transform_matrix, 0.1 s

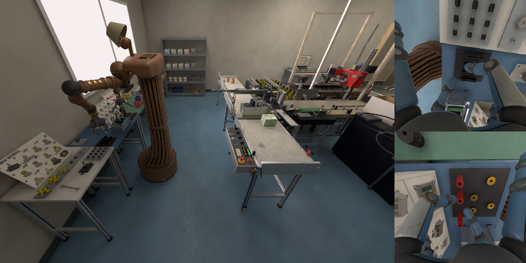R 484 -323 106, -1 1 -100, -70 72 1, 31, tips 0 -25 178, 146 0 158, 0 25 179, -146 0 158. L 385 387 196, 0 0 -100, 61 79 0, 37, tips 0 28 178, 146 0 158, 0 -28 179, -146 0 157. Base. Camera -602 1650 1101, -1 -82 -58, -100 1 0
right matrix: -0.716 -0.698 -0.006 0.484 -0.698 0.716 0.007 -0.323 0.000 0.009 -1.000 0.106; gripper: 0.031; thumb: 0.000 -0.025 0.178; index: 0.146 0.000 0.158; middle: 0.000 0.025 0.179; ring: -0.146 0.000 0.158
left matrix: -0.793 0.609 0.001 0.385 0.609 0.793 -0.001 0.387 -0.001 0.000 -1.000 0.196; gripper: 0.037; thumb: 0.000 0.028 0.178; index: 0.146 0.000 0.158; middle: 0.000 -0.028 0.179; ring: -0.146 0.000 0.157
base: 0.000 0.000 0.000

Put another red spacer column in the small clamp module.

right matrix: -0.716 -0.698 -0.003 0.484 -0.698 0.716 0.006 -0.324 -0.002 0.007 -1.000 0.088; index: 0.145 0.000 0.158
left matrix: -0.793 0.609 0.002 0.385 0.609 0.793 -0.001 0.387 -0.002 0.000 -1.000 0.196; index: 0.145 0.000 0.158
